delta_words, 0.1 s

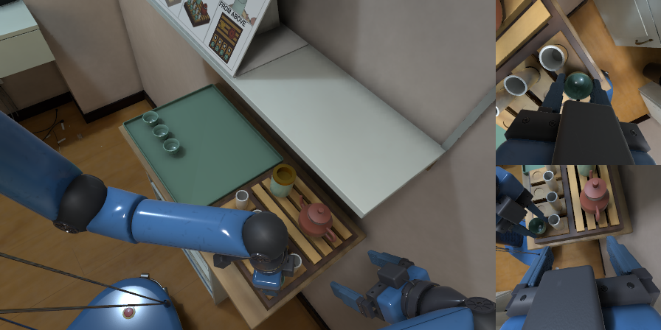R 240 614 174, -38 76 52, 81 0 59, 94. L 88 702 187, 17 99 -3, -17 0 -99, 45. Base. Camera 778, 4 83 56, 100 -5 0

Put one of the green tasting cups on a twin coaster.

R right 0 L down 2 close 2 B500500500
